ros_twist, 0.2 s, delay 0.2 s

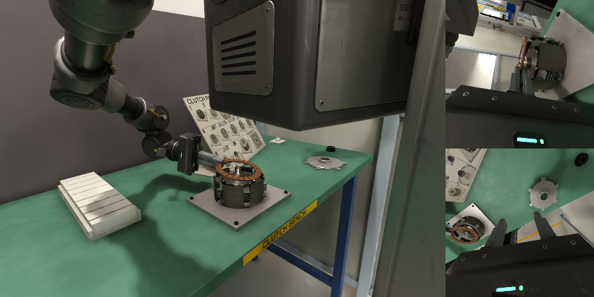R 442 -281 242, 0 0 -100, 0 -100 0, 58. L 384 55 102, -76 -62 -18, 14 11 -98, 3. Base. Camera -177 302 328, 87 -40 -29, -43 -90 -4

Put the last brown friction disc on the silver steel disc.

right_twist: {linear: {x: 0.000, y: 0.000, z: 0.000}, angular: {x: 0.00, y: 0.00, z: 0.00}}
right_gripper: {position: 0.058}
left_twist: {linear: {x: 0.000, y: -0.004, z: -0.037}, angular: {x: 0.00, y: 0.00, z: 0.00}}
left_gripper: {position: 0.018}
cmd_vel: {linear: {x: 0.000, y: 0.000}, angular: {z: 0.00}}
